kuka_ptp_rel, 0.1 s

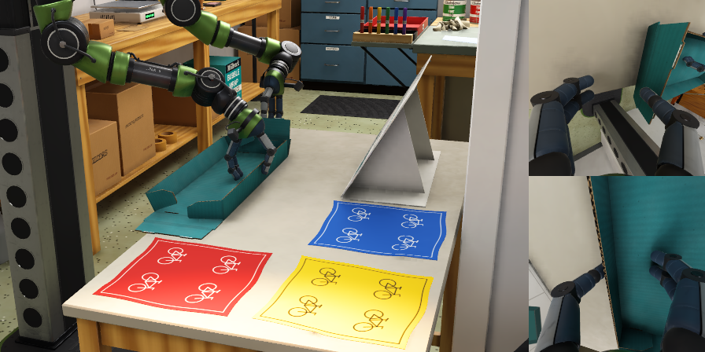R joints -28 3 72 -44 -32 -124, 541 -43 32, 25 0 -97, -97 -1 -25, 54, tips 0 -17 144, 12 54 146, -12 54 146. L joints 31 15 53 60 -110 58, 460 272 65, 0 -53 -85, 0 -85 53, 64, tips 0 42 146, 12 -40 146, -12 -40 147. Torso joints 785. Base. Camera 1119 -1644 621, -31 89 -34, 95 33 -1

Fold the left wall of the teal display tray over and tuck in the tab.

R: GRIP(38.6)
L: PTP_REL {A1 -0.70, A2 -0.77, A3 1.51, A4 0.58, A5 0.22, A6 1.01}
L: GRIP(63.8)
